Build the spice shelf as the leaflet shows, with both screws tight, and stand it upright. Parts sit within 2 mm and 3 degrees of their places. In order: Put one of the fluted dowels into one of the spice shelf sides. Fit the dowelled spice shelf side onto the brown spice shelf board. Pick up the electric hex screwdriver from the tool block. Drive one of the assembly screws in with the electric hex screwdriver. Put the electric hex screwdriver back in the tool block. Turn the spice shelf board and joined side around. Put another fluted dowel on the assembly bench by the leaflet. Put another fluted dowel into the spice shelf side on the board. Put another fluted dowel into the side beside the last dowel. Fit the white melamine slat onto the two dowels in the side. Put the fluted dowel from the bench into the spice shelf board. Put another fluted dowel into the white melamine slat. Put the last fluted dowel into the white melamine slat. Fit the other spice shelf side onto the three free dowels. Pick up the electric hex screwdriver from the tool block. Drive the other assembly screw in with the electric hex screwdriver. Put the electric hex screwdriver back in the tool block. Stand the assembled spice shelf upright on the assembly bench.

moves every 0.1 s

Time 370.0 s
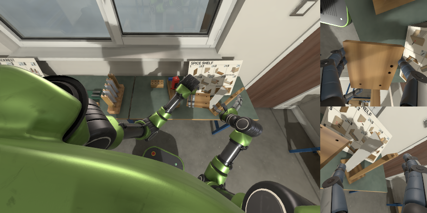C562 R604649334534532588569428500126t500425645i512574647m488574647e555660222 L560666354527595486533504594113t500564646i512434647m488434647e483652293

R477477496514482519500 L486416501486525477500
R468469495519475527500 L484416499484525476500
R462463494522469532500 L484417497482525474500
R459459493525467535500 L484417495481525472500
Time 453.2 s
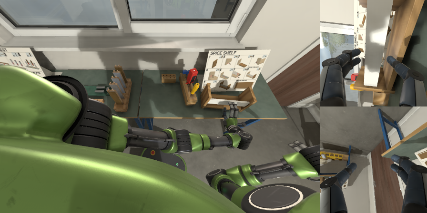C562 R671642259555573540445496583079t500452645i512548647m488547647e571658229 L615662332514495599501600505060t500539645i512462647m488462647e522631272

L495489470
L495480474
L496473477
L496471481
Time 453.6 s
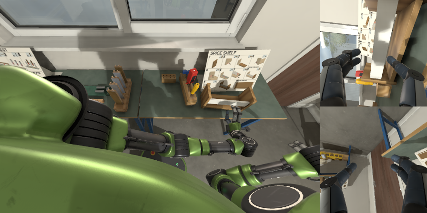C562 R671642259555573540445496583079t500452645i512548647m488547647e571658229 L614656324514495599501600505060t500539645i512462647m488462647e520634268

L497476485
L497485491
L498492496
hold
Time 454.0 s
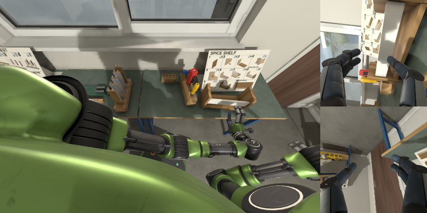C562 R671642259555573540445496583079t500452645i512548647m488547647e571658229 L613652321514495599501600505060t500539645i512462647m488462647e519635267

hold
hold
hold
hold
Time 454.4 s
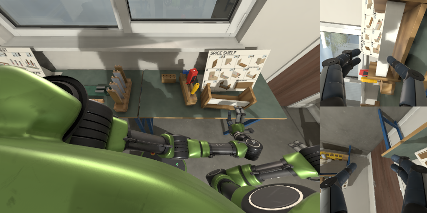C562 R671642259555573540445496583079t500452645i512548647m488547647e571658229 L613652321514495599501600505060t500539645i512462647m488462647e519634267

hold
hold
hold
hold
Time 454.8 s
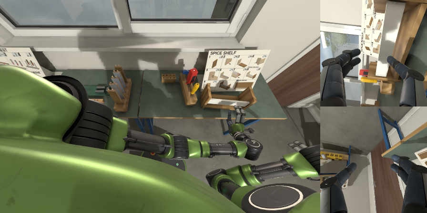C562 R671642259555573540445496583079t500452645i512548647m488547647e571658229 L613652321514494599501600505060t500539645i512462647m488462647e519634267

done
